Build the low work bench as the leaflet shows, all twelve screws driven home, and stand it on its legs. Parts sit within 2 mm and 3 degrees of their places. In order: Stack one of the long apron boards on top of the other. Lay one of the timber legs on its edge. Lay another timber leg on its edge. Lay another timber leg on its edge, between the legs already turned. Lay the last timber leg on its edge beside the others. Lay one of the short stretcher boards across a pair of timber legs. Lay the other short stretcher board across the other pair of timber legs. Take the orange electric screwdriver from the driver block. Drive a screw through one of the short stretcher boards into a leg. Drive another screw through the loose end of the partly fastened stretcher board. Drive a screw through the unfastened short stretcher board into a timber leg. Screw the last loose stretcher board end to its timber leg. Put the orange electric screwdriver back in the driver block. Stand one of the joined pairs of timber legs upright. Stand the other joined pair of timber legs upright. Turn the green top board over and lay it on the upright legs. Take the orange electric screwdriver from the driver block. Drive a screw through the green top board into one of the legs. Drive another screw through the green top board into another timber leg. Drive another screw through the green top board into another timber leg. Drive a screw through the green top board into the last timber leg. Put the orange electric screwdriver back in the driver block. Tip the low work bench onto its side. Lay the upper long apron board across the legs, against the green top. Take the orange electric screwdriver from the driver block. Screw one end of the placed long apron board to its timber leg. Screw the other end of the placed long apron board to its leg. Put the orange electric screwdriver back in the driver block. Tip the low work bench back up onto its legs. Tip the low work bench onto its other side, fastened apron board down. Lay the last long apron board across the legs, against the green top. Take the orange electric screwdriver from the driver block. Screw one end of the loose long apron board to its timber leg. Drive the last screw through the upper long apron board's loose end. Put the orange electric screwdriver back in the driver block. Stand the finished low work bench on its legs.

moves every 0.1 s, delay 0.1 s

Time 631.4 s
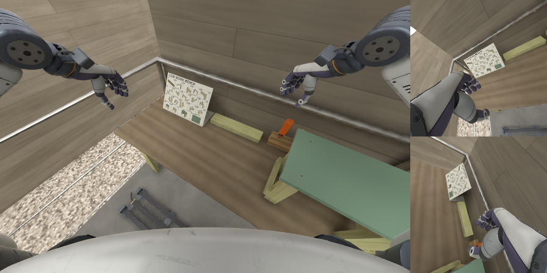C552 R570567344501600500474500596054t515513624i521581625m504582626r488582622l472584609e632556271 L426567343499600500476500403054t515487625i521419626m504418625r487419622l473416609e364551267 E500552

B532543556
B530536551
B526530544
B522523536
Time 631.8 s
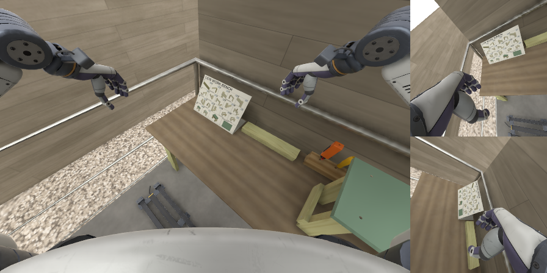C552 R570567344501600500474500596054t515513624i521581625m504582626r488582622l472584609e633556271 L426568343499600500476500403054t515487625i521419626m504418625r487419622l473416609e365551266 E500552

B518517528
B512512519
B507506510
hold
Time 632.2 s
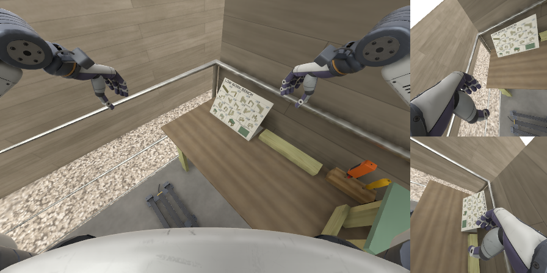C552 R570567344501600500474500596054t515513624i521581625m504582626r488582622l472584609e632556272 L426568343499600500476499403054t515487625i521419626m504418625r487419622l473416609e364551266 E500552

hold
hold
hold
hold
